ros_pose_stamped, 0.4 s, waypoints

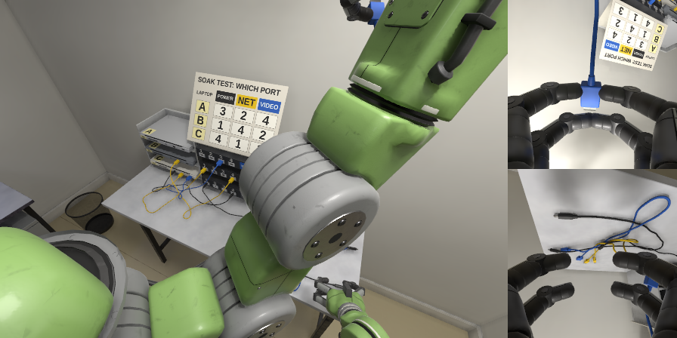R 461 -76 927, 68 19 -71, -28 96 0, 40, tips 18 -28 131, 18 28 130, -18 28 131, -18 -28 131. L 535 44 1617, 71 34 -62, -42 91 0, 14, tips 17 13 130, 18 -17 130, -18 -5 131, -18 5 131. Base. Head 25 41. Camera 109 34 1653, 68 32 -66, 42 -91 0
right_pose: {position: {x: 0.4611, y: -0.0763, z: 0.9266}, orientation: {x: -0.129, y: 0.915, z: 0.053, w: 0.378}}
right_gripper: {position: 0.0400}
right_thumb: {thumb_x: 0.0184, thumb_y: -0.0281, thumb_z: 0.1306}
right_index: {index_x: 0.0184, index_y: 0.0278, index_z: 0.1305}
right_middle: {middle_x: -0.0184, middle_y: 0.0277, middle_z: 0.1308}
right_ring: {ring_x: -0.0184, ring_y: -0.0279, ring_z: 0.1305}
left_pose: {position: {x: 0.5353, y: 0.0442, z: 1.6172}, orientation: {x: -0.194, y: 0.877, z: 0.097, w: 0.428}}
left_gripper: {position: 0.0144}
left_thumb: {thumb_x: 0.0174, thumb_y: 0.0132, thumb_z: 0.1296}
left_index: {index_x: 0.0184, index_y: -0.0172, index_z: 0.1304}
left_middle: {middle_x: -0.0184, middle_y: -0.0049, middle_z: 0.1312}
left_ring: {ring_x: -0.0184, ring_y: 0.0049, ring_z: 0.1309}
base: {forward: 0.0000, left: 0.0000, turn_left: 0.000}
head: {pan: 0.434, tilt: 0.721}

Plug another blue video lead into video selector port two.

right_pose: {position: {x: 0.4609, y: -0.0761, z: 0.9262}, orientation: {x: -0.129, y: 0.915, z: 0.052, w: 0.378}}
right_gripper: {position: 0.0399}
right_index: {index_x: 0.0184, index_y: 0.0279, index_z: 0.1304}
right_middle: {middle_x: -0.0184, middle_y: 0.0278, middle_z: 0.1307}
right_ring: {ring_x: -0.0184, ring_y: -0.0280, ring_z: 0.1304}
left_pose: {position: {x: 0.5352, y: 0.0442, z: 1.6173}, orientation: {x: -0.194, y: 0.878, z: 0.096, w: 0.428}}
left_gripper: {position: 0.0000}
left_thumb: {thumb_x: 0.0180, thumb_y: 0.0018, thumb_z: 0.1222}
left_index: {index_x: 0.0214, index_y: 0.0028, index_z: 0.1194}
left_middle: {middle_x: -0.0184, middle_y: 0.0163, middle_z: 0.1155}
left_ring: {ring_x: -0.0184, ring_y: -0.0162, ring_z: 0.1159}
base: {forward: 0.0000, left: 0.0001, turn_left: 0.000}
head: {pan: 0.433, tilt: 0.722}
